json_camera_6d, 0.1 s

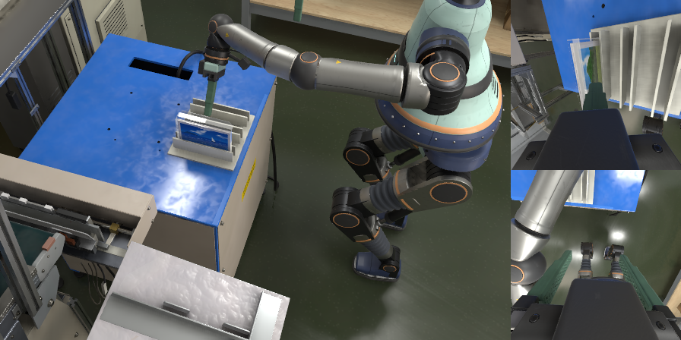R 113 -403 1243, -4 59 81, 28 -77 58, 80. L -130 -163 1405, -18 91 37, 22 -33 92, 0. Camera 1172, 4 -59 -81
{"right": {"position": [0.113, -0.403, 1.243], "rotation": [-0.959, -0.248, 0.139, 0.282, -0.767, 0.576], "gripper": 0.080}, "left": {"position": [-0.130, -0.163, 1.405], "rotation": [-0.959, -0.249, 0.136, 0.216, -0.329, 0.919], "gripper": 0.000}}

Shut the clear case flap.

{"right": {"position": [0.113, -0.403, 1.242], "rotation": [-0.959, -0.248, 0.139, 0.282, -0.767, 0.576], "gripper": 0.080}, "left": {"position": [-0.132, -0.154, 1.411], "rotation": [-0.959, -0.248, 0.138, 0.208, -0.282, 0.937], "gripper": 0.000}}
